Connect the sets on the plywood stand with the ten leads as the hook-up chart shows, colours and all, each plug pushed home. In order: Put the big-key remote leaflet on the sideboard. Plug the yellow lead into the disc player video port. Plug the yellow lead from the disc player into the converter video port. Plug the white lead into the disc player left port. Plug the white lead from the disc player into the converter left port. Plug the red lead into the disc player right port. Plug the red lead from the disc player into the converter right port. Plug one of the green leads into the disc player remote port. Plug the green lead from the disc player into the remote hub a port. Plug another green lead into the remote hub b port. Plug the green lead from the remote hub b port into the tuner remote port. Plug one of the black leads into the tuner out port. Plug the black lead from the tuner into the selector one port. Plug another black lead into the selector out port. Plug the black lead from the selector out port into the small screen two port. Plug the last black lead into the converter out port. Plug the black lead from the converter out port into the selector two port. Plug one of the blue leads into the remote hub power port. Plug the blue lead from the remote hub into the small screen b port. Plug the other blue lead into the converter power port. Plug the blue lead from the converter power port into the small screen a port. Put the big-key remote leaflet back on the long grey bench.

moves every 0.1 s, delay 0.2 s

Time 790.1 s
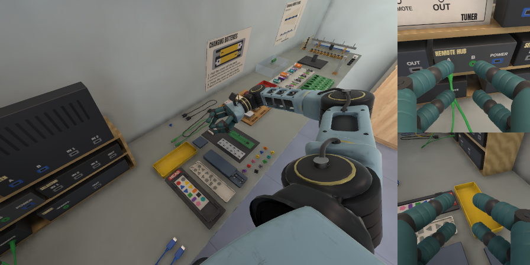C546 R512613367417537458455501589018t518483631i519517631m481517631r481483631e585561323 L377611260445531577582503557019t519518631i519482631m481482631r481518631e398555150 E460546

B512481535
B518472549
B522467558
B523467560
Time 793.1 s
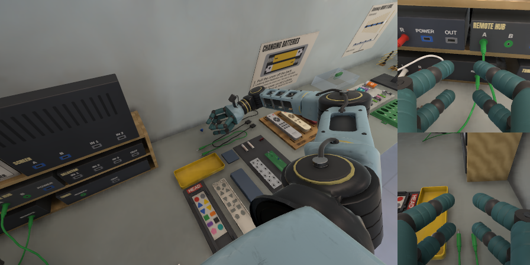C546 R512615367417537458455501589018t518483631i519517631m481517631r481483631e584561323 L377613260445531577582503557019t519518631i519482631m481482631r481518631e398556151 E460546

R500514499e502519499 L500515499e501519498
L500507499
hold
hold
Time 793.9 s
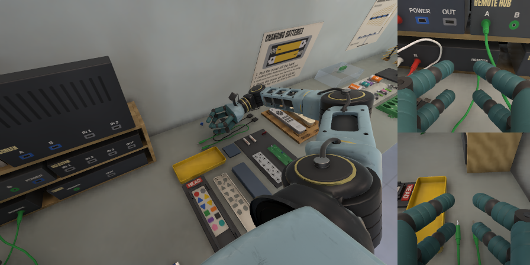C546 R511613367417537458455501589018t518483631i519517631m481517631r481483631e584561323 L377611260445531578582503557019t519518631i519482631m481482631r481518631e398555151 E460546

R489524505499497502500e479525510
R487528506499496502500e474530510
R488529506499496502500e471531510
R489526505e473527507
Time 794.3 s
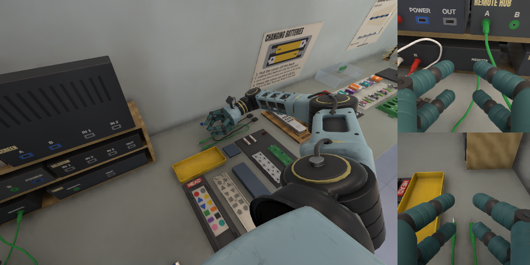C546 R509618369418536455452501588018t518483631i519517631m481517631r481483631e581565325 L377611260445531577582503557019t519518631i519482631m481482631r481518631e398555151 E460546

R492520503500498501500
R495512501
hold
R499502499
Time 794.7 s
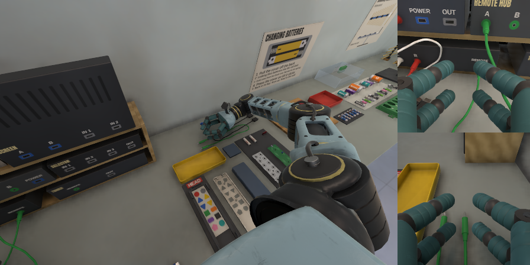C546 R506626370419534452449501586018t518483631i519517631m481517631r481483631e572574328 L377611260445531578582503557019t519518631i519482631m481482631r481518631e398555150 E460546

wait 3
R499500499m500499500
R498501498
R497502497t500501499i500499500r500501500
R496503497
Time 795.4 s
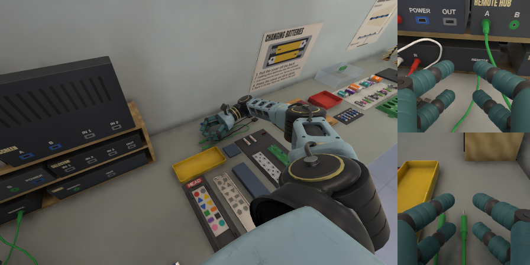C546 R505628370419534452449501586018t518483631i519517631m481517631r481483631e570575328 L377611260445531578582503557019t519518631i519482631m481482631r481518631e398555151 E460546

R496504496t500501500e498507498
R496505496t500502500i500497499m500497499r500503499e497508498
R496505496t500505498i500492497m500492497r500508497e497508498
R496506497t500502499i500497499m500497499r500503499e497507499
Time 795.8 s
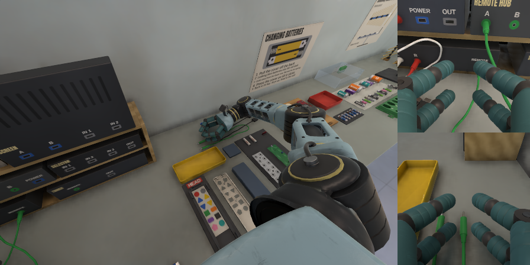C546 R504629370419534452449501586016t518484631i519516631m481516631r481484631e570576328 L377611260445531578582503557019t519518631i519482631m481482631r481518631e398555151 E460546

R497507497t500499501i500502501m500502501r500498501e496507500
R497507498e496507500
R498506498t500498501e495507500
R498506498e496507499
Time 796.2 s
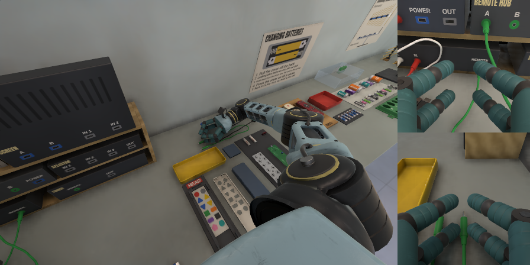C546 R503631369419534452449501586011t518486631i519513630m481513630r481487630e569579327 L377612260445531578582503557019t519518631i519482631m481482631r481518631e398555151 E460546

R499505498e497506499
hold
hold
hold
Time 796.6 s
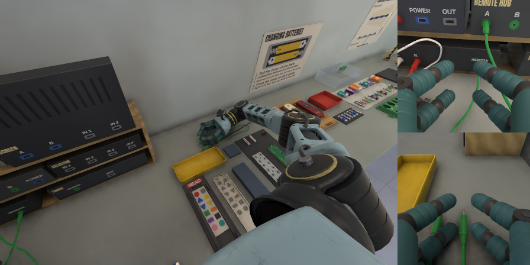C546 R502633369419534452449501586015t518485631i519515631m481515631r481485631e568581327 L377611260445531578582503557019t519518631i519482631m481482631r481518631e398555151 E460546

hold
hold
hold
hold
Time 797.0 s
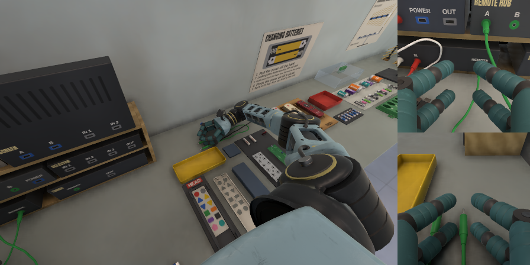C546 R502633369419534452449501586015t518485631i519515631m481515631r481485631e568581327 L377611260445531578582503557019t519518631i519482631m481482631r481518631e398555151 E460546

Rt500505500i500496500m500496500r500504500
R500501499
Rt500505500i500495500m500496500r500504500
R500500499t500505500i500495500m500495500r500505500
Rt500505500i500495500m500495500r500505500
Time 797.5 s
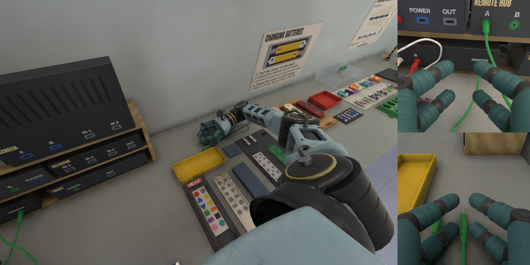C546 R502633369419534452449501586006t518489631i519512631m481513631r481487631e568581327 L377611260445531578582503557019t519518631i519482631m481482631r481518631e398555151 E460546

Rt500505500i500495500m500498500r500506500
Ri500495500m500500499r500500499
R500501499t500502499i500497499m500495498r500506498
R500501499500500500500t500504498i500494497m500491497r500508497
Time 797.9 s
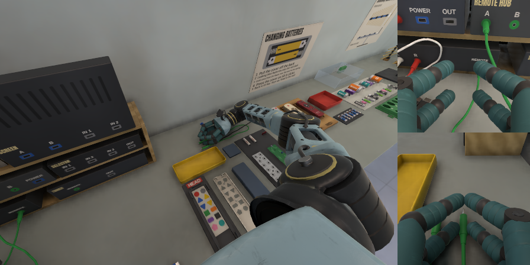C546 R502633369419534452449501586000t518494632i519508631m481512632r481488632e568581327 L377611260445531578582503557019t519518631i519482631m481482631r481518631e398555151 E460546

Rr500509497
Rt500504498i500494497m500491497r500510497
hold
hold
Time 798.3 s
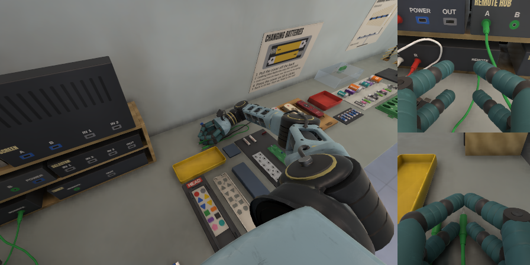C546 R502633369419534452449501586000t518494631i519507631m481510631r481488632e568581327 L377611260445531578582503557019t519518631i519482631m481482631r481518631e398555151 E460546

R500495499
R499490499500500500500
R499484497e510496497
R500481494e514496495
R502481488r500509496e519494492
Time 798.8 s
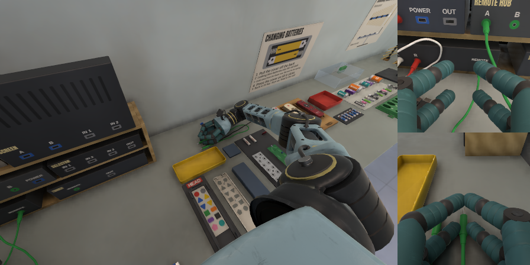C546 R502632368419534452449502586000t518495631i519507631m481510631r481489632e570580326 L377611260445531578582503557019t519518631i519482631m481482631r481518631e398555150 E460546

R504483483e524490491
R506487477500499500500
R507490472
R507495471
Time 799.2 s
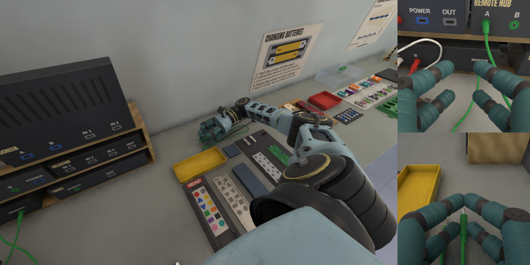C546 R502627366419534452449501586000t518495631i519507631m481510631r481489632e575578324 L377612260445531578582503557019t519518631i519482631m481482631r481518631e398555151 E460546

R507499473
R505503478
R503504483
R501503489
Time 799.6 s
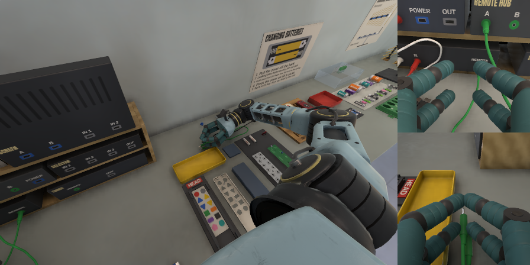C546 R505625356420534451449501586000t518495631i519507631m481510631r481489632e584571321 L377611260445531578582503557019t519518631i519482631m481482631r481518631e398555151 E460546

hold
hold
hold
hold
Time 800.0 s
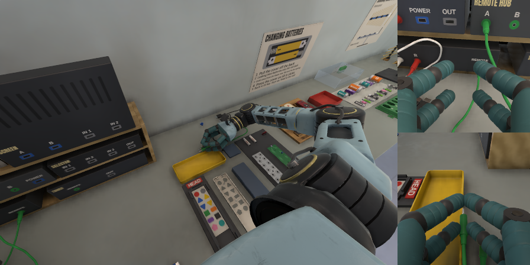C546 R505626353420534451449502586000t518495631i519507631m481510632r481489632e585570320 L377611260445531578582503557019t519518631i519482631m481482631r481518631e398555151 E460546

R501500499499500501500
R501500499499500502500
R502500499499500503500
R501500499499501503500
R502500499498501503500
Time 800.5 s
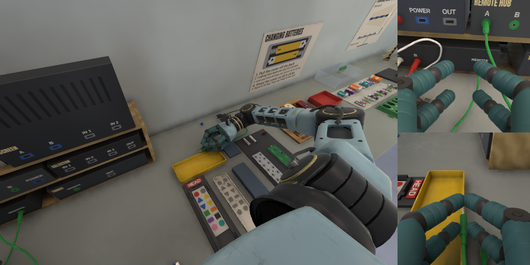C546 R505626353419533451448502586000t518495631i519507631m481510632r481489632e585571320 L377611260445531578582503557019t519518631i519482631m481482631r481518631e398555151 E460546

R502501499498501504500
hold
R501500498499500503500
hold
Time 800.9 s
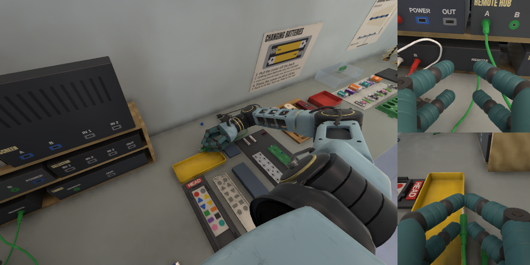C546 R505626353418529451449501586000t518495631i519507631m481510632r481489632e585572320 L377611260445531578582503557019t519518631i519482631m481482631r481518631e398555151 E460546

hold
hold
Rm500492497
R500500499r500508497e501505498
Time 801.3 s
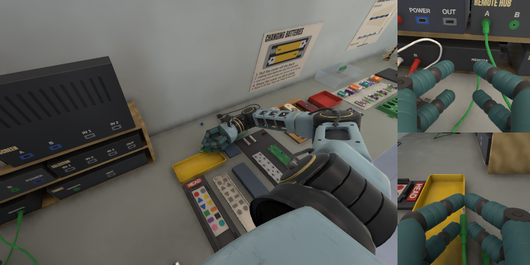C546 R506626353417527451449501586000t518495631i519507631m481510632r481489632e585572320 L377611260445531578582503557019t519518631i519482631m481482631r481518631e398555151 E460546

R500501498i500495498e501506497
R501501498r500507497e501506497
Rm500493497e500505497
R501500499
R501501499t500503499
